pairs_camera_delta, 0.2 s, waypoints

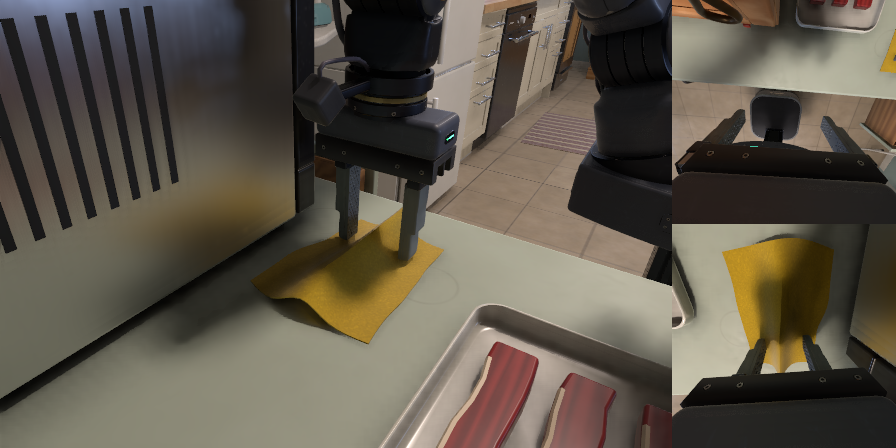R 39 10 456, -2 87 49, -84 -29 47, 53. L 346 -84 316, -2 87 49, -82 -29 48, 110. Camera 1130, 2 -87 -49

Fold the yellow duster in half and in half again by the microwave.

R: position x=-7 y=+1 z=-12 rotation rx=+0.1 ry=-0.1 rz=-0.2 grip=+13 | L: position x=+0 y=+0 z=+0 rotation rx=+0.0 ry=+0.0 rz=+0.1
